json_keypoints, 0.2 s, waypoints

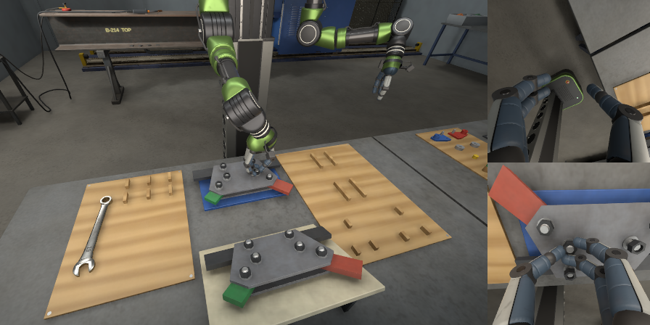R 566 -167 51, -2 -5 -100, 6 -100 5, 1, tips 0 -13 143, 12 15 146, -12 -4 138. L 349 453 164, -1 0 -100, 83 -56 0, 55, tips 0 37 146, 12 -35 146, -12 -36 146. Base. Camera 1085 -387 537, -73 25 -63, 29 96 4
{"right": {"points": [568.3, -161.6, 171.3, 565.5, -156.6, 51.0, 566.9, -177.9, 51.9], "thumb": [0.0, -13.3, 143.5], "index": [11.5, 14.7, 145.8], "middle": [-11.5, -4.3, 138.4]}, "left": {"points": [349.7, 453.1, 283.8, 379.9, 431.6, 163.7, 318.0, 474.0, 164.0], "thumb": [0.0, 36.6, 145.7], "index": [11.5, -35.0, 146.2], "middle": [-11.5, -36.2, 146.4]}, "base": [0.0, 0.0, 0.000]}

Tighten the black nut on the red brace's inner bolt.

{"right": {"points": [572.2, -164.9, 172.8, 575.6, -159.9, 52.5, 564.6, -176.6, 53.2], "thumb": [0.0, -1.3, 138.5], "index": [11.5, -0.3, 139.8], "middle": [-11.5, 0.7, 141.4]}, "left": {"points": [349.8, 452.8, 283.8, 380.3, 431.3, 163.7, 318.0, 474.0, 163.9], "index": [11.5, -35.3, 146.2], "middle": [-11.5, -36.3, 146.4]}, "base": [-0.2, -0.1, 0.000]}
